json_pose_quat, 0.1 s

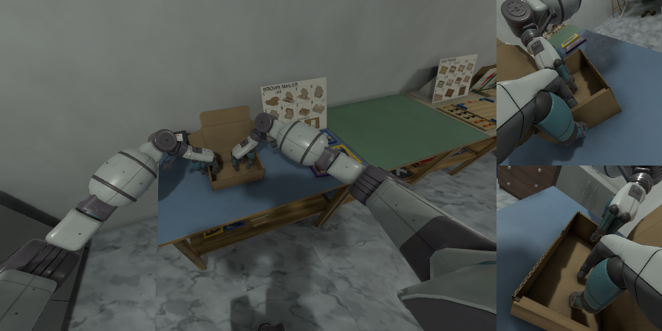R 722 -114 24, 0 1 -100, -5 100 1, 16, tips 22 32 153, 23 84 155, 8 54 93. L 711 43 42, 3 -11 -99, -6 99 -11, 1, tips 22 -41 152, 25 -68 152, 9 -57 75. Base. Head -13 48. Camera 183 -18 647, 65 -15 -75, -23 -97 0
{"right": {"position": [0.722, -0.114, 0.024], "rotation": [0.001, -0.027, 1.000, 0.003], "gripper": 0.016, "thumb": [0.022, 0.032, 0.153], "index": [0.023, 0.084, 0.155], "middle": [0.008, 0.054, 0.093]}, "left": {"position": [0.711, 0.043, 0.042], "rotation": [0.011, -0.032, 0.998, -0.057], "gripper": 0.001, "thumb": [0.022, -0.041, 0.152], "index": [0.025, -0.068, 0.152], "middle": [0.009, -0.057, 0.075]}, "base": [0.000, 0.000, 0.000], "head": [-0.229, 0.846]}

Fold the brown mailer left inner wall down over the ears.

{"right": {"position": [0.722, -0.113, 0.011], "rotation": [-0.003, -0.029, 1.000, -0.005], "gripper": 0.023, "thumb": [0.021, 0.032, 0.153], "index": [0.021, 0.097, 0.157], "middle": [0.008, 0.055, 0.093]}, "left": {"position": [0.712, 0.041, 0.017], "rotation": [0.003, -0.032, 0.999, -0.022], "gripper": 0.000, "thumb": [0.023, -0.050, 0.150], "index": [0.025, -0.068, 0.153], "middle": [0.009, -0.056, 0.078]}, "head": [-0.228, 0.845]}
